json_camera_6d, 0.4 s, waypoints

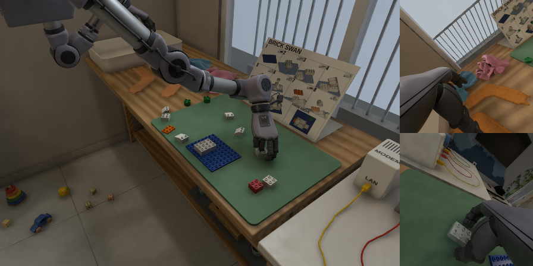R 229 61 922, 1 80 59, 16 58 -79, 54, tips 15 12 124, 24 81 125, 5 82 125, -11 40 66, -27 38 60. L -266 -453 1231, 1 80 60, -82 35 -46, 96, tips 15 12 123, 26 -105 124, 5 -106 125, -16 -106 122, -40 -102 103. Base. Camera 631, -1 -80 -60
{"right": {"position": [0.229, 0.061, 0.922], "rotation": [0.987, -0.103, 0.125, 0.162, 0.585, -0.795], "gripper": 0.054, "thumb": [0.015, 0.012, 0.124], "index": [0.024, 0.081, 0.125], "middle": [0.005, 0.082, 0.125], "ring": [-0.011, 0.040, 0.066], "little": [-0.027, 0.038, 0.060]}, "left": {"position": [-0.266, -0.453, 1.231], "rotation": [0.577, 0.482, -0.659, -0.817, 0.351, -0.458], "gripper": 0.096, "thumb": [0.015, 0.012, 0.123], "index": [0.026, -0.105, 0.124], "middle": [0.005, -0.106, 0.125], "ring": [-0.016, -0.106, 0.122], "little": [-0.040, -0.102, 0.103]}, "base": [0.000, 0.000, 0.000]}

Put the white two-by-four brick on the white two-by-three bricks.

{"right": {"position": [0.229, 0.061, 0.922], "rotation": [0.987, -0.097, 0.130, 0.162, 0.586, -0.794], "gripper": 0.042, "thumb": [0.015, 0.019, 0.124], "index": [0.023, 0.074, 0.125], "middle": [0.005, 0.075, 0.125], "ring": [-0.012, 0.040, 0.066], "little": [-0.027, 0.037, 0.059]}, "left": {"position": [-0.266, -0.454, 1.231], "rotation": [0.574, 0.484, -0.660, -0.818, 0.349, -0.456], "gripper": 0.096, "thumb": [0.015, 0.012, 0.123], "index": [0.026, -0.105, 0.124], "middle": [0.005, -0.106, 0.125], "ring": [-0.016, -0.106, 0.122], "little": [-0.040, -0.102, 0.103]}, "base": [0.000, 0.000, 0.000]}
